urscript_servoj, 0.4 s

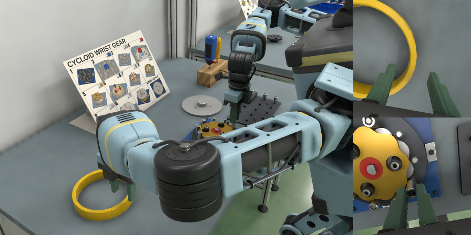R joints 119 18 -108 119 -90 72 -80, 349 -34 85, 0 0 -100, 0 -100 0, 15. L joints 119 70 -113 101 -90 75 -60, 459 431 67, 0 0 -100, -100 0 0, 47. Torso joints 457. Base. Camera 12 855 688, 46 -70 -54, -84 -54 0
servoj([2.0824, 0.3110, -1.8894, 2.0754, -1.5664, 1.2649, -1.4016]) # right
rq_move(220) # right
servoj([2.0842, 1.2206, -1.9774, 1.7628, -1.5678, 1.3035, -1.0412]) # left
rq_move(146) # left
set_torso([0.457])
set_base([0.000, 0.000, 0.0000])

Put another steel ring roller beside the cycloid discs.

servoj([2.0917, 0.3060, -1.9127, 2.0759, -1.5747, 1.2421, -1.3970]) # right
rq_move(255) # right
servoj([2.0940, 1.2253, -1.9726, 1.7686, -1.5672, 1.3114, -1.0402]) # left
set_torso([0.454])
set_base([0.000, 0.000, 0.0002])
